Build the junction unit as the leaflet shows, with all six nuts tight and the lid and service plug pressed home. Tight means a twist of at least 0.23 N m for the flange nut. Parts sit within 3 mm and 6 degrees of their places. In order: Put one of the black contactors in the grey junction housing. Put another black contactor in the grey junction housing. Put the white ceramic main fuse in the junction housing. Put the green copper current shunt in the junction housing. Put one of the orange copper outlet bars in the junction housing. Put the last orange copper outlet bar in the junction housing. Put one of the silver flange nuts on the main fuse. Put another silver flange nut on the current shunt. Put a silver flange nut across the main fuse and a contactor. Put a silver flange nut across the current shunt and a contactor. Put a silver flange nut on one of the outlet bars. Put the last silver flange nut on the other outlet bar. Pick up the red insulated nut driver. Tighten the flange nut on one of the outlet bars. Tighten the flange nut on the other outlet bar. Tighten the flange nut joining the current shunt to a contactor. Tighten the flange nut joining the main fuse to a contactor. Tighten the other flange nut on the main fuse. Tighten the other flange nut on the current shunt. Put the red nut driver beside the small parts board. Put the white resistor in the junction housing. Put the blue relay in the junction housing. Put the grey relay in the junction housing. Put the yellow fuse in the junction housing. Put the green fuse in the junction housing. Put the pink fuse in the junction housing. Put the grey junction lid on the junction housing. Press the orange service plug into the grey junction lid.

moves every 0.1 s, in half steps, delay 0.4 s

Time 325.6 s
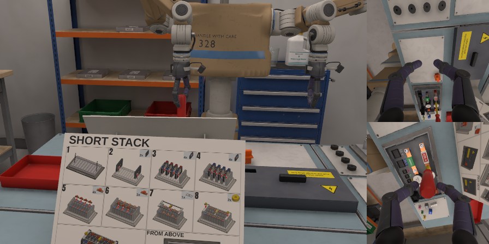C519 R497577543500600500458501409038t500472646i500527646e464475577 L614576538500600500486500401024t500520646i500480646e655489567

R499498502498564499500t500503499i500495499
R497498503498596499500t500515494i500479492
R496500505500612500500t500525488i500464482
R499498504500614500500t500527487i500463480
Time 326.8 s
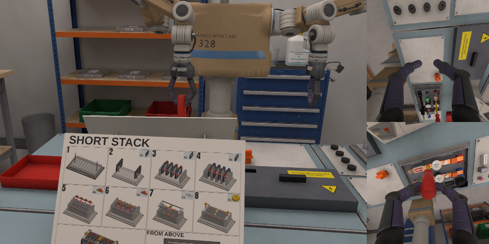C519 R498577543500600500418500557023t500480645i500520645e458484574 L614576538500600500486500401024t500520646i500480646e655489567

R497498503500614500500t500518493i500473488e503506497
R499498502500614500500
R500498503500614500500i500474489e507502498
R499498504500612500500e506498499
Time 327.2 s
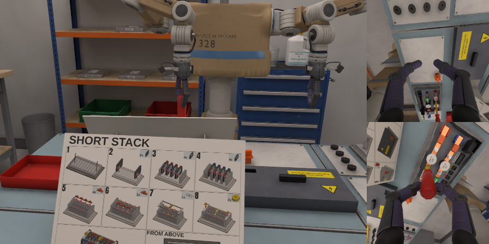C519 R498577543500600500491500600024t500480645i500520646e456488572 L614576538500600500486500401024t500520646i500480646e655489567

R499498504500612500500e503500500
R497498503500606500500t500517493i500475489e504502498
R497498503500570500500i500475490
Rt500517494
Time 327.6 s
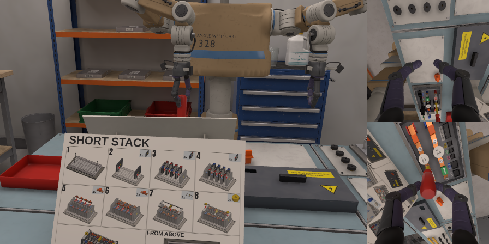C519 R498577543500600500569500572024t500480645i500520646e457488572 L614576538500600500486500401024t500520646i500480646e655489567

hold
hold
Rt500509497i500487496
Rt500500499i500499500
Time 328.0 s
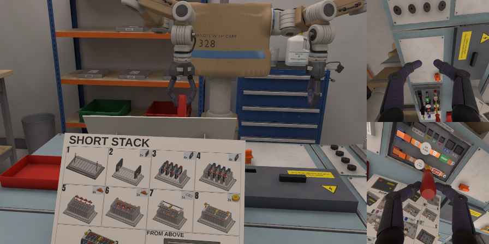C519 R498578543500600500596500529024t500480645i500520646e457488572 L614576538500600500486500401024t500520646i500480646e655489567

Rt500498500i500502500
R497498503t500496500i500504500
Rt500497500
hold
Rt500498500
Rt500498500i500502500
R497498503500492500500
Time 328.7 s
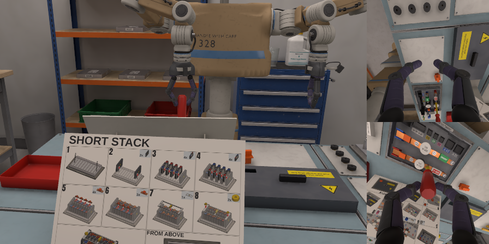C519 R498577543500600500596500529030t500477645i500523646e456488572 L614576538500600500486500401024t500520646i500480646e655489567

R497498503500478500500t500498500
R499498502500450500500
R500498503500414500500
R499496504500392500500e512480505
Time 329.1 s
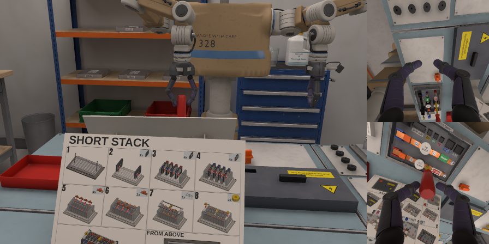C519 R498578543500600500595500530035t500474645i500525646e456488572 L614576538500600500486500401024t500520646i500480646e655489567

R496496505500386500500t500500501
R497498503500384500500
R497498503500384500500e515480507
R497496503500388500500
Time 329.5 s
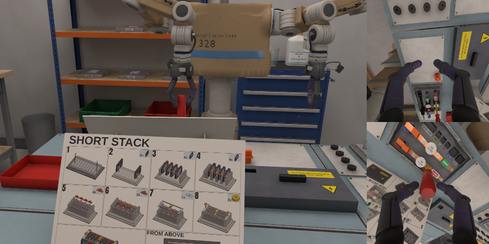C519 R498578543500600500571500570037t500472645i500526646e458485573 L614576538500600500486500401024t500520646i500480646e655488567

R497496503500386500500
R497498503500386497500
R497498503500386497500
R497498503500384500500e507496501
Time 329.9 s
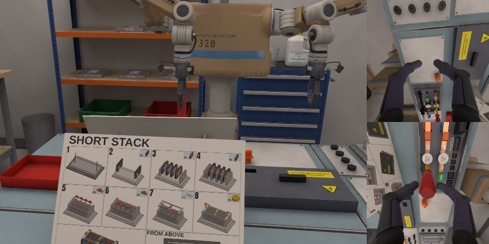C519 R498578543499600500492500600037t500472646i500526646e461480575 L614576538500600500486500401024t500520646i500480646e655489567

R497498503500386500500e503504497
R499498502500384500500e498506496
R499498502498384499500
R497498503500384500500e501502498
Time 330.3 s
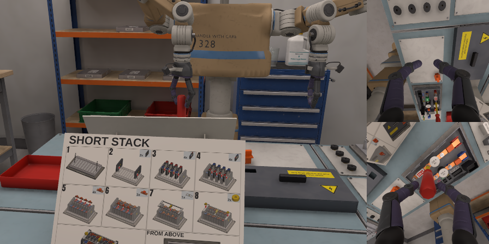C519 R498577543500600500420500559037t500472646i500526646e462478576 L614576538500600500486500401024t500520646i500480646e655489567

R496496505500384500500
R497498503500382500500
R497498503500386500500
R497496503500410500500
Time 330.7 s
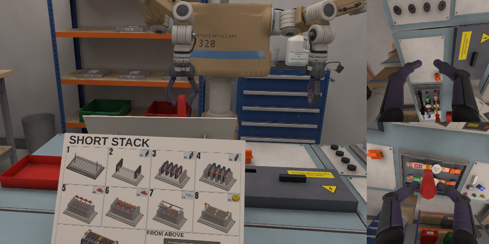C519 R498578543500600500403500478037t500472646i500526646e462477576 L614576538500600500486500401024t500520646i500480646e655489567

R497498503500456500500
hold
hold
hold
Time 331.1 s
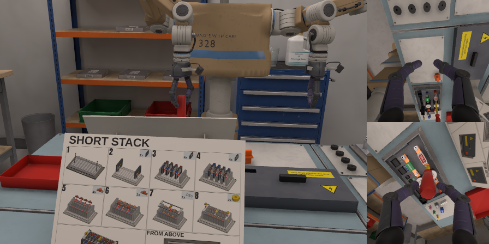C519 R497578543500600500452500412037t500472646i500526646e464475577 L614576538500600500486500401024t500520646i500480646e655489567

R500496503t500511500i500490501
R500496503500502500500t500509498i500490498
R499496504498512499500t500505499i500497500
R497498503498526499500t500506498i500492498
R497498503500544500500t500518493i500475490
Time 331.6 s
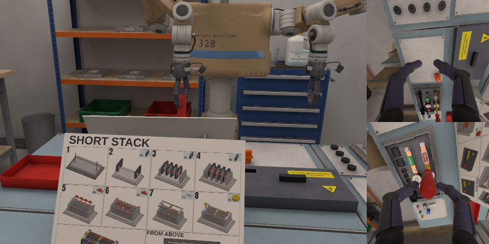C519 R497578543500600500462500407037t500473646i500526646e465474577 L614576538500600500486500401024t500520646i500480646e655488567

R497498503500556500500t500529487i500460479
R497498503500540500500t500531484i500456474
Rt500531484
hold
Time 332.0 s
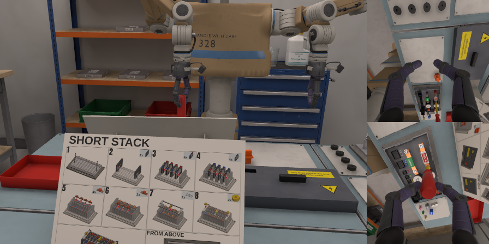C519 R498578543500600500450500413026t500479646i500522646e464475577 L614576538500600500486500401024t500520646i500480646e655488567

Ri500457474
R499496504500506500500
R500496503500540500500
R499496502498574499500
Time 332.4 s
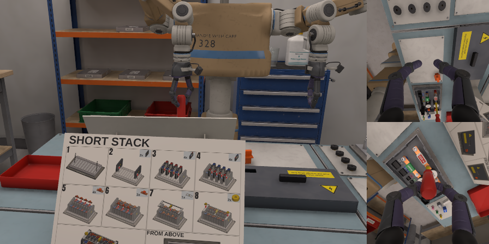C519 R498578543500600500432500427023t500481645i500520646e463476576 L614576538500600500486500401024t500520646i500480646e655489567

R497496503498590499500
R497496503500592500500
R497496503500588500500
R499496504500584500500
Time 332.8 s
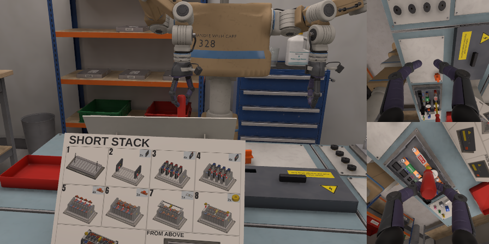C519 R498578543500600500419500442023t500481645i500520646e462478576 L614576538500600500486500401024t500520646i500480646e655489567

R499498504500582500500
R497496503500576500500
R497496503500574500500
R499498504500570500500
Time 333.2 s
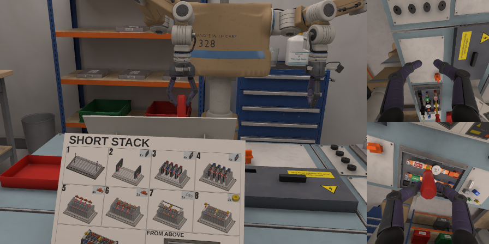C519 R498578543500600500400500504023t500481645i500520646e459481574 L614576538500600500486500401024t500520646i500480646e655489567

R499496504500562500500
R499496504500552500500
R499498504500534500500
hold
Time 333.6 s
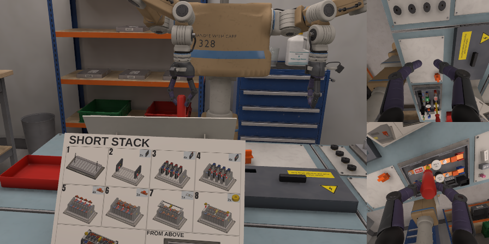C519 R498578543500600500417500555023t500481645i500520646e458484573 L614576538500600500486500401024t500520646i500480646e655488567

hold
R497496503500480500500
R497496503500460500500
R499490504498472499500
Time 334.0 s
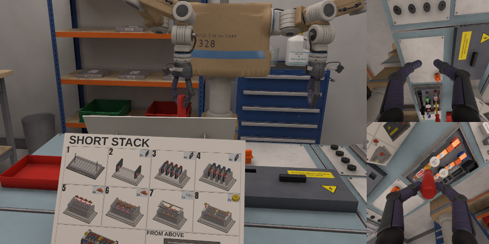C519 R498578543500600500435500576023t500481646i500521646e458486573 L614576538500600500486500401024t500520646i500480646e655488567

R499484504498490499500
R497480503
R497478503
R499482502500502500500
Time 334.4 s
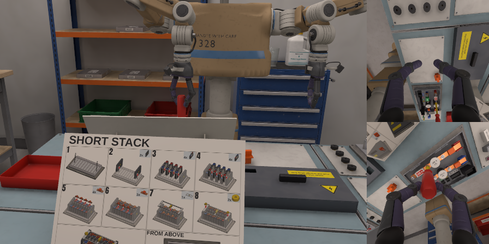C519 R498577543499600500422499563023t500481645i500520646e458485573 L614576538500600500486500401024t500520646i500480646e655489567

hold
hold
hold
R506480502500494500500
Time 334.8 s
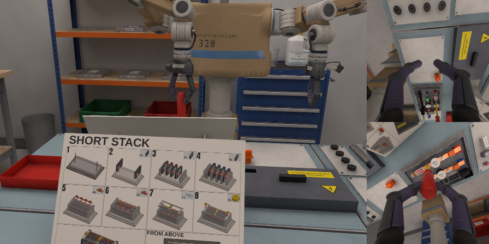C519 R498574543500600499421500561023t500481645i500520646e457482574 L614576538500600500486500401024t500520646i500480646e655489567

R520464501500482500500
R555472496500460500500
R586488494502438501500e592490496
R592498493502434501500e598498498
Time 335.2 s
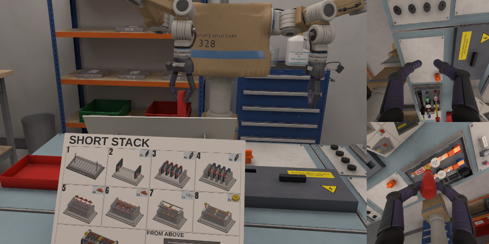C519 R498573543500600500421500561023t500481645i500520646e458482574 L614576538500600500486500401024t500520646i500480646e655489567

R578504494500442500500e582504501
R545514499498464499500
R512522502
R497516503498498499500
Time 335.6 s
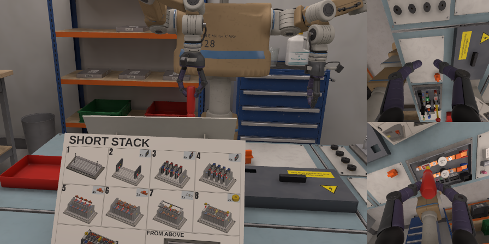C519 R511569542499600501405499532023t500481645i500520646e474479574 L614576538500600500486500401024t500520646i500480646e655489567

hold
hold
hold
hold
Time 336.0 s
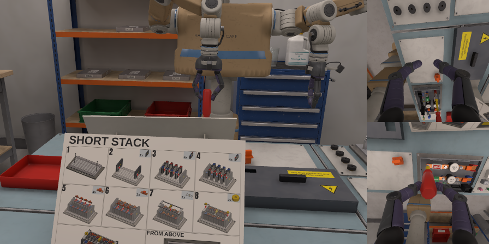C519 R520573541499600500401499510023t500481645i500520646e480481573 L614576538500600500486500401024t500520646i500480646e655488566

hold
R495498503
hold
R496496505
